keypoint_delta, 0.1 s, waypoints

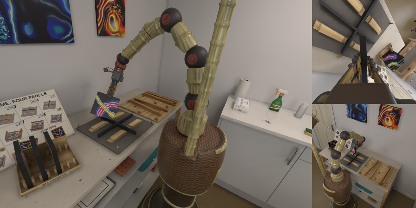R -275 438 913, -25 86 -44, 19 -40 -90, 17. Base. Camera 1515, 5 45 89, 99 -10 0

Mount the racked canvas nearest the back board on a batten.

R525525567501491477479489495 B500500500
